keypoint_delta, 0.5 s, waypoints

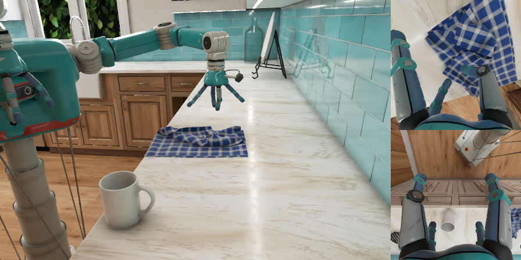R -402 168 600, 0 100 0, 81 0 58, 126, tips 0 -73 123, 72 0 123, 0 72 123, -72 0 123. L 63 283 969, -1 100 1, 18 1 -98, 28, tips 0 21 123, 97 0 108, 0 -20 123, -95 0 110. Camera 401, -1 36 93, 100 3 0

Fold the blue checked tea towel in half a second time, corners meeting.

R500500500500500501500500501 L461579560503501505499501495t500500500i500500500m500500500r498500498
